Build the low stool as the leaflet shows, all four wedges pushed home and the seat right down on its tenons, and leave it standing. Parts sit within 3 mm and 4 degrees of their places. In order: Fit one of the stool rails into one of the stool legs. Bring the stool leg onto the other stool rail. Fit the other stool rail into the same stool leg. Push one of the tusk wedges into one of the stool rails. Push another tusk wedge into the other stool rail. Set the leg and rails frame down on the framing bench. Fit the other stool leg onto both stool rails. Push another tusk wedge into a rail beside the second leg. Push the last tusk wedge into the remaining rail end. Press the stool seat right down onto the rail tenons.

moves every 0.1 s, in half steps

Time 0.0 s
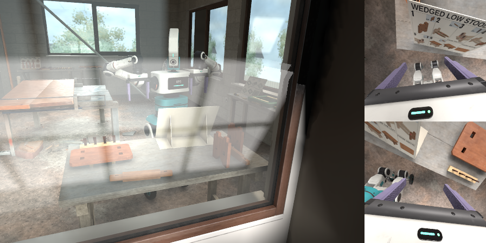C517 R426595669501600500419500442128e367549711 L531587694500600500418500442128e568549753

hold
E510506
E535521
E566539
E588552
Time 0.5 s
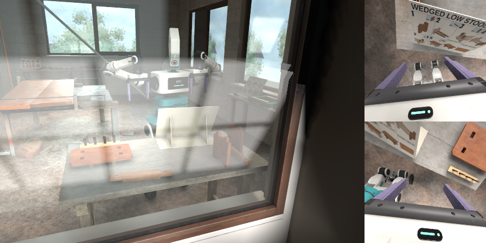C517 R426595669501600500419500442128e367549711 L531587694500600500418500442128e568549753

E591553
E572542
hold
hold
hold
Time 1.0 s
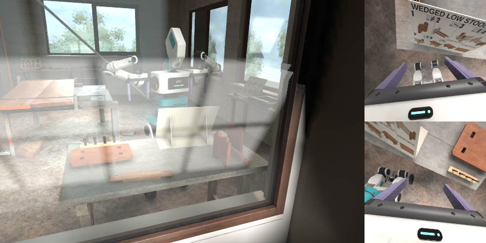C517 R426595669501600500419500442128e367549711 L531587694500600500418500442128e568549753

hold
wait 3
R500496500 L500496500
R500486500e500486500 L500486500e500486500
R500472500e500470500 L500470500e500470500
R500458500e500458500 L500458500e500458500
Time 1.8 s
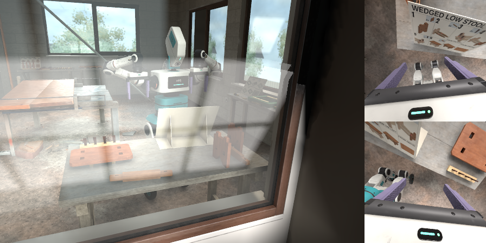C517 R426591669501600500419500442128e367546711 L531584694500600500418500442128e568545753

R500448500e502452501 L500448500e496452500
R500448500e502454501 L500450500e496454500
R500458500e500460500 L500458500e500460500
R500462500e500460500 L500460500e500460500
R500462500e500460500 L500462500e500460500
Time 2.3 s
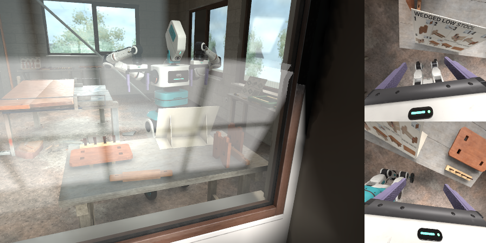C517 R426579669501600500419500442128e368533711 L531571694500600500418500442128e567533753

R500462500e500462500 L500462500e502462501
R500464500e498464499 L500464500e503462499
R500472500e496468498 L500472500e506466501
R500486500
L500498500
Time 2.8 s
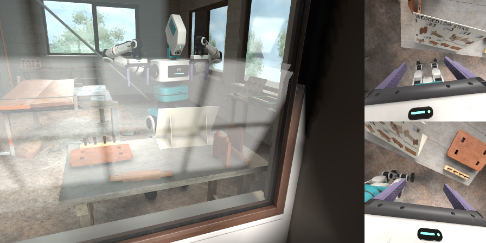C517 R426571669501600500419500442128e367525711 L531563694500600500418500442128e568525753

hold
hold
hold
hold
B502500507
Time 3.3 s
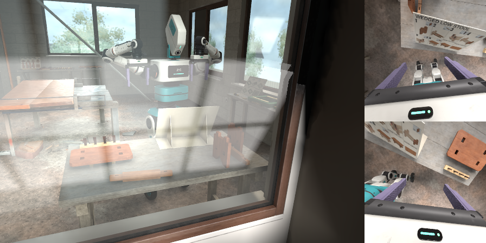C517 R426571669501600500419500441128e367525711 L531563694500600500418500442128e568525753

B506500521
R504500497 B511500538
L505502498 B515501551
B518501561
L503500502 B520501567
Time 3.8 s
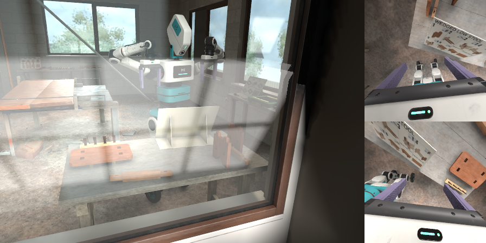C517 R453571657501600500430500428128e384525691 L551563700500600500430500429128e576525763

R502500501 B521501569
B520501566
B517501560
B514501550
B510501536
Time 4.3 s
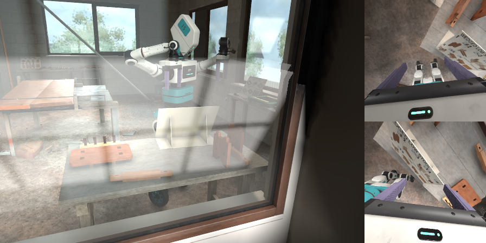C517 R489571649500600500448500414128e416525665 L576563713500600500448500415128e586525781

R497498500 B506500520
L496500498
R494500499
hold
hold
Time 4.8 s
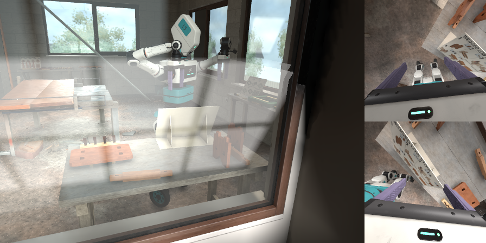C517 R492571648501600500450500413128e421525662 L577563714500600500449500414128e587525783

hold
hold
hold
hold
R502500499
R505504493502504496500
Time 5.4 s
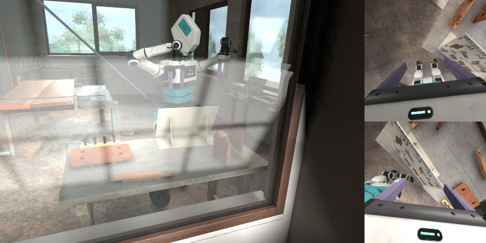C517 R493571648501600500450501414128e421525662 L577563714500600500449500414128e587525783

R507508487505508493500
R512510480507510489500e500532484
R518516472510514487500e502544477
R525522467511518486500e505552475
R531528462513520484500e511558473
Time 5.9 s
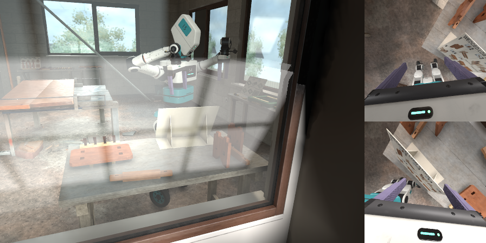C517 R497575641513599508440515422128e422534658 L577563714500600500449500414128e587525783

R538536458516522485500e517564470
R547544459517522486500e528568467
R559550462518522488500e539570466
R572554465520520489500e552570463
R583558471519518492500e565566465 Le501496502
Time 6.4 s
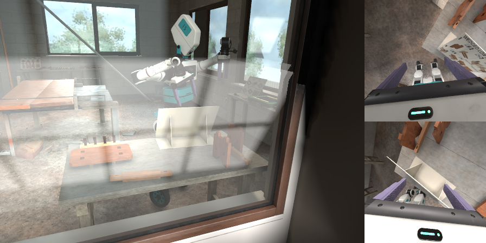C517 R513589631528593522429536440128e431554648 L577563714500600500449500414128e587525783

R595560477517518496500e577556468
R611560484514516501500e597550467
R617558495509512505500e605536474
R616548503504510507500e606522481
R616540509499508511500e612508489
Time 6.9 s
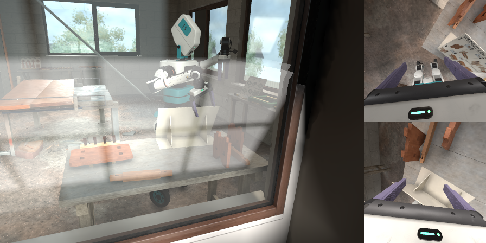C517 R543604629526592529420538453128e458565641 L577563714500600500449500414128e587525783

R614530510493508513500e616496496
R613520512487508513500e612482504
R604510511482508512500e605474512
R593500504476510512500e599464517
R586492497472512510500e590458522
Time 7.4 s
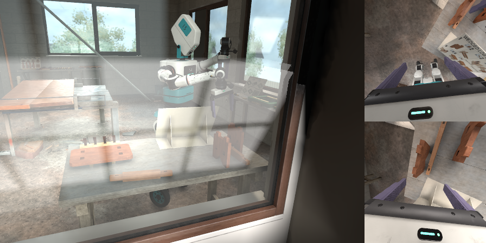C517 R571607632515598513413519455128e488560643 L577563714500600500449500414128e587524783

R576484492469512510500e580458528 Le500502500
R567476487469512507500e569456531
R557470485470512504500e556458531
R547464485473512501500e547462529
R538464487474510500500e536468525
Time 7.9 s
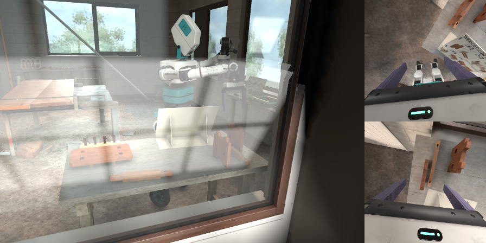C517 R587599628509598485407503463128e507548652 L577563714500600500449500414128e587525783

R528470487479508499500e526474520
R521478491486506499500
R512486496492502499500
hold
R500498500
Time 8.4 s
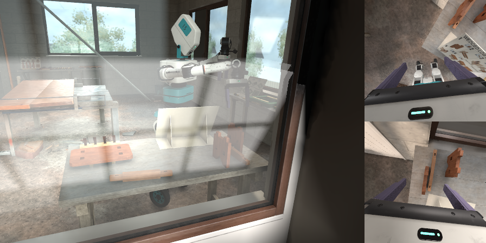C517 R590595627509596475406500465128e512544656 L577563714500600500449500414128e587525783

hold
hold
R500526500500500500460
R500556500500500500460
R500588497500500500460
R502602496500502500460
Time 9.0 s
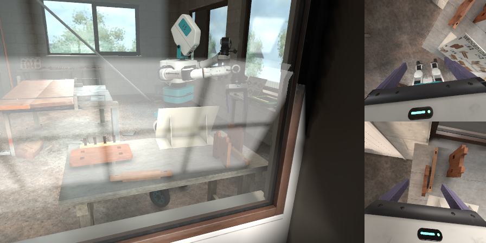C517 R590606627509596475406500465100e511550654 L577563714500600500449500414128e587525783

R502588499500500500464e495538494
R501560502e495520497
R498532501
R498516501
R500506500
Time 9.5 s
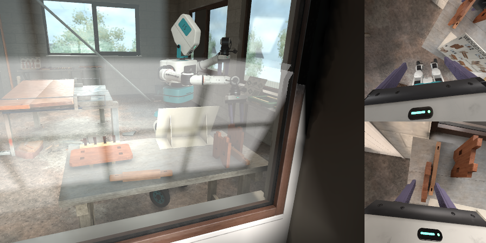C517 R590620627509596475406500466064e510556653 L577563714500600500449500414128e587524783

R500504500
hold
hold
hold
R502524499
R502550496
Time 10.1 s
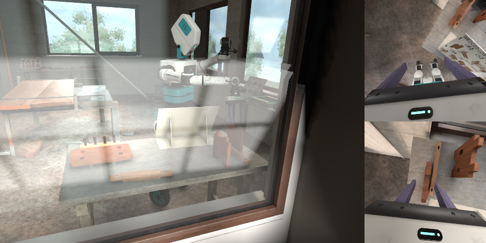C517 R591623626509596475406500465064e510557654 L577563714500600500449500414128e587524783

R499568493
R499572493
R501570494499502498500
R502564493
R502544496
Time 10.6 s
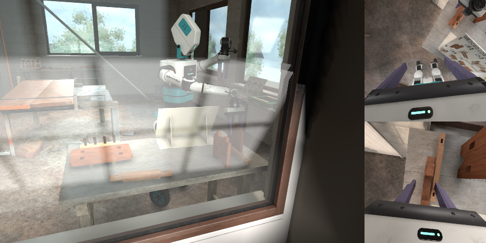C517 R591641625509596475406500466064e512566656 L577563714500600500449500414128e587524783

R499522498
hold
R500502500
hold
R500500500
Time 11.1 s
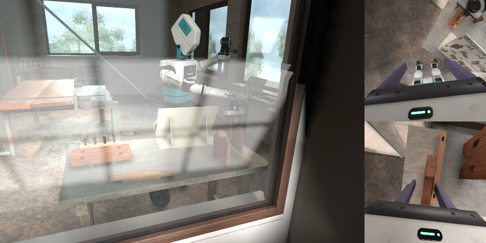C517 R591644624509596475406500466064e512568656 L577563714500600500449500414128e587524783

R500500500500500500460
R500500500500500500460
R500500500500500500460
hold
R500500500500500500460
R500500500500500500472
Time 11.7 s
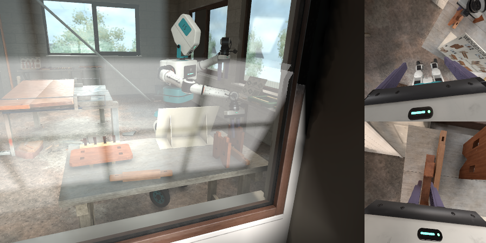C517 R591644624509596475406500466024e512568656 L577563714500600500449500414128e587524783

hold
hold
hold
hold
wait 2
R502472499 L509506524499502498460e514494533
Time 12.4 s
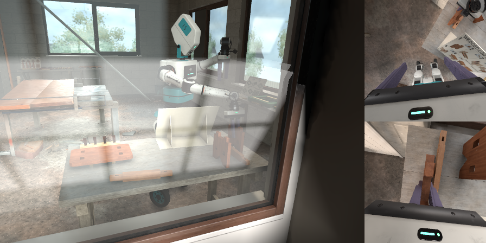C517 R591644624509596475406500466020e512568656 L577563714500600500449500414128e587524783

R506442495e502468496 L522514552497504497460e528482570
R514410486e515452503 L536520582493504495460e534474609
R514390476 L545528603492506496500e539488631
R485388463 L547534614493508495460e540514635
R451396452500500500500 L547534614493508495468e532532631
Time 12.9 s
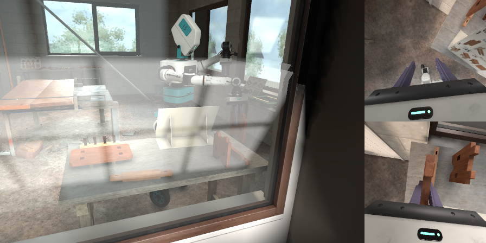C517 R590619618509596475406500466020e513556655 L588571740506600493444497417059e597522812

R423412447 L547534611493506495500e519540631
R410422447 L549534615495506494500e506544631
R406428448 L551534616495508494500e492548630
R406430448 L549532617495508494500e480552630
R407432446 L549532617496508493500e464554627
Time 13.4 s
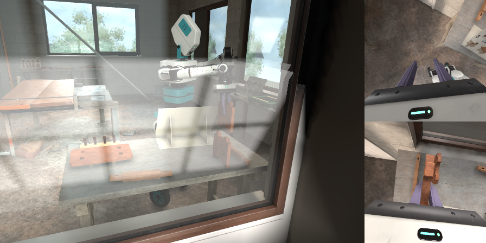C517 R566598603510596475406501466020e492548644 L601580771511598485438495421056e597535850

R416438447 L548534616495506491500e449552621
R436454459 L547534611494506492500
R459466472 L543530604495506494500
R479484486 L533526582499504496500
L523516554499502496500
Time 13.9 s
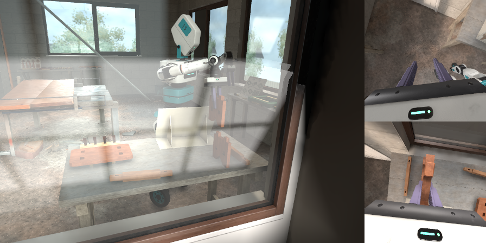C517 R553589595509596475406500466020e481544642 L612588797515597480434495425056e581549878

L513506526500502497500
hold
hold
hold
hold
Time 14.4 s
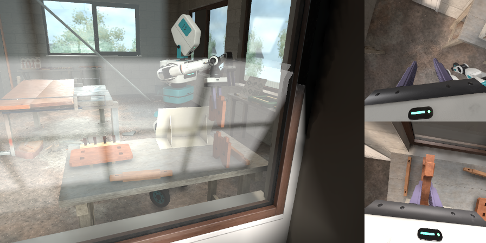C517 R553589594509596475406500466020e481544642 L613589799516597480433495426056e578550880

B500500496
B499500490
B499500482
B498500475
R499498498 B498500467
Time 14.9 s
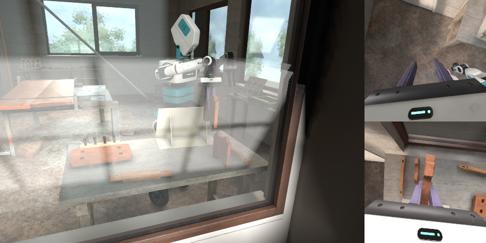C517 R541589591507596475404500472020e474544643 L613589791515597479429495430056e583550875

R497498500 L499500499 B498500461
R497498500 B497500455
B497500449
R497498500 L500500500 B497500442
B496501437
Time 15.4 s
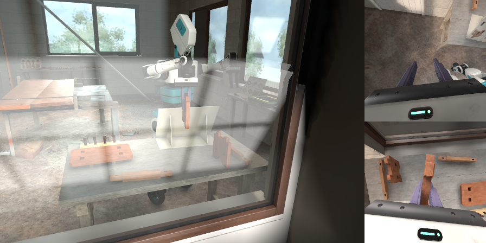C517 R502589585502596474400500491020e449544648 L613589767510597476417495445056e598550857

B496501433
R499496502 B496500429
L500500500 B495500425
B495500422
B495500420
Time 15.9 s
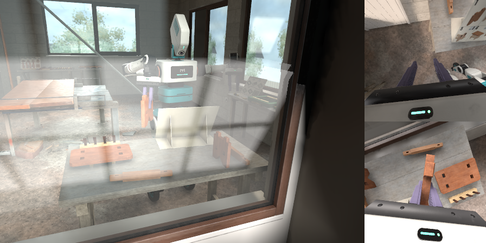C517 R446589589495596474402500519020e413544665 L603589733503597474405495470056e614550824

B495500419
L500500500 B495501418
B495501417
B495500417
B495500418
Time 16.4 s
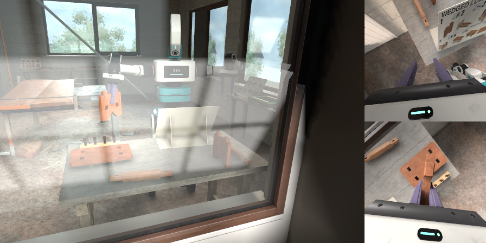C517 R388589613487596477413500549020e380544695 L582589701495597475400495502056e621550783

B495501420
B496501423
B496500426
B496500429
B496500433
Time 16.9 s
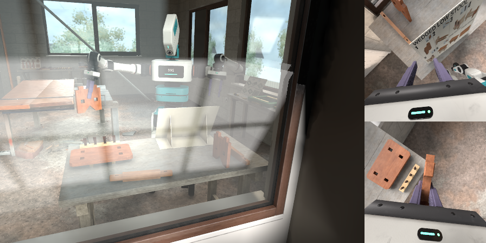C517 R344589649481596481430500572020e359544730 L555589678488597477405495530056e615550746

B496500437
L502500501 B496500443
R502498499 B497500449
B497500455
B498500461
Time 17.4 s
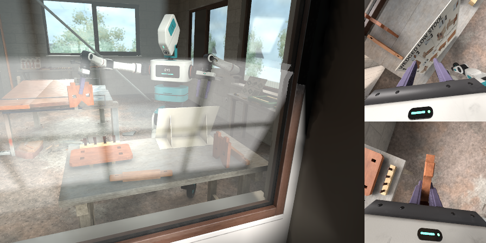C517 R320589680478596485446500584020e351544759 L533589668484597480412496548056e605550721

R502498499 B498500468
L503500501 B499500475
B499500482
R503498498 L503500501 B499500489
B501500495
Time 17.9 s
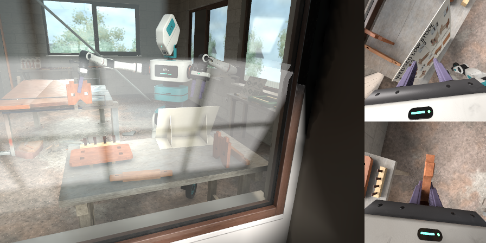C517 R313589693477596487452500588020e349544771 L524589665482597481416496555056e599550711

B507500492
R499498498 B518500482
R497500499 B529500470
R494502499 L495502496 B539499459
B548498449
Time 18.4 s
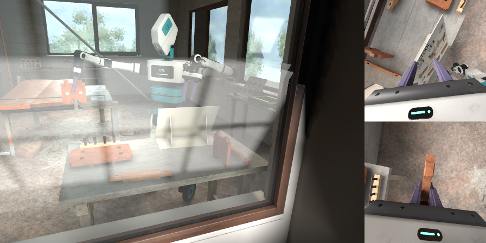C517 R299589698475596490462500592020e344544771 L506589648480596483422495563056e588550691

R498500501 B555497442
B560496436
R498500501 B564496433
L497500500 B566496431
B565496431
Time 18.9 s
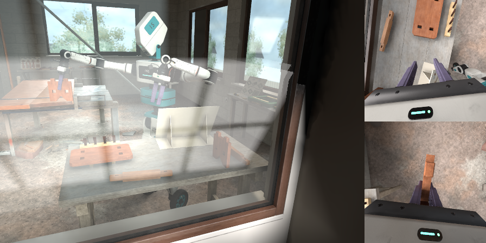C517 R266589717474596496486500599020e328544776 L454589616477597488441495580056e545550639

B563496433
B559496438
B553497444
B545498452
L503498502 B536498461
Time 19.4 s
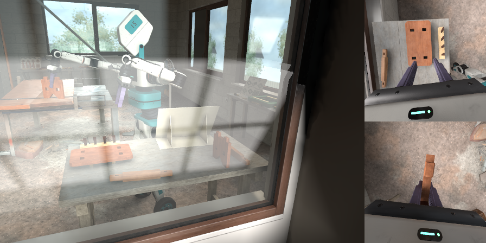C517 R242589739474596502507500600020e316544784 L404589600475597494459495591056e496550601

R503496499 B526499472
R503496499 L504498500 B515500483
R504496495 L507498499
R505494498
hold
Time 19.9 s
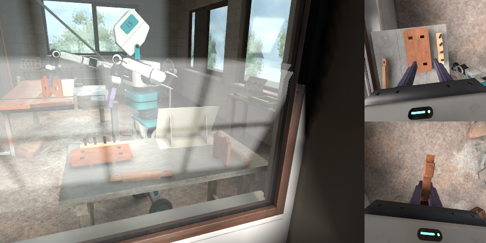C517 R239589743474596503511500599020e313544786 L396589599475597495463495593056e483550594

hold
hold
hold
hold
L516514483499502502500
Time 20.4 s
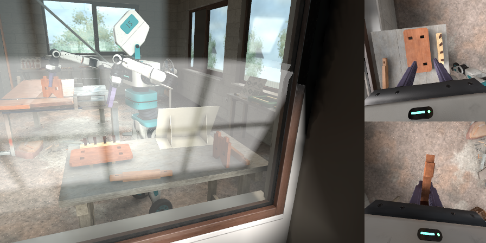C517 R238589743474596503512500599020e313544786 L396589598474596495463496593056e483550594

L532532464498502504500
L549550445498504505500
L562562432497504507500
L571568422496504509500
L572570419496506509500
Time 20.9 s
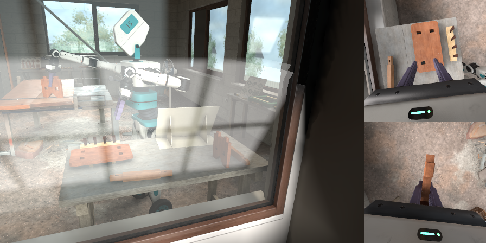C517 R238589743474596503511500599020e313544786 L409603583469595494467495594056e501556604

L572572419497506507500e557520553
L574572419495504506500
L574572419494504508500
L574574419494506508500
L572570419494506508500
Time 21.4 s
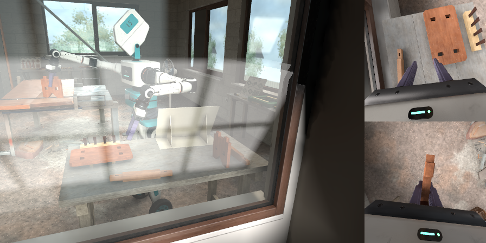C517 R238589744474596503512500599020e313544786 L431625559460591492473496596056e512560615

L570570420494504508500e501512503
L570570420495504506500e493514492
L570570420495506506500
L569572421495506506500
L563568423494504508500
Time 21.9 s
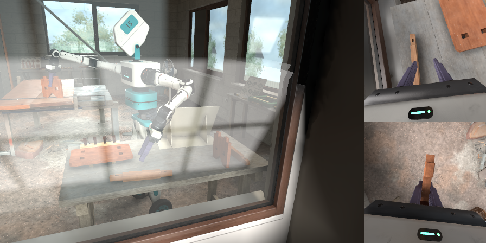C517 R238589743474596503512500599020e313544786 L451644538453588491478498597056e509562611

L550552439495502506500
L532534458495502502500
L518518475
L510510487497500501500
L505506494
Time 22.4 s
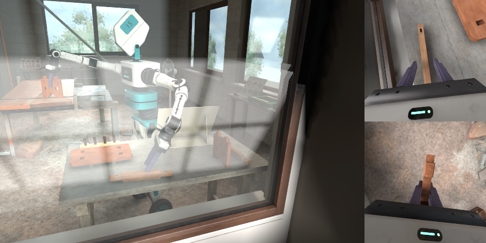C517 R238589743474596503512500599020e313544786 L458651530451586490479500598056e500561604

Le494492495
L501500498
hold
hold
hold
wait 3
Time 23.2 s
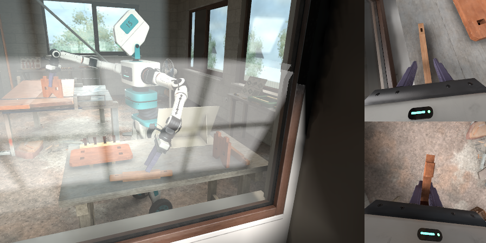C517 R238589743474596503512500599020e313544786 L458651529451586489479500598056e499560603

Le497492497
hold
Re501498498 Le495490496
hold
hold
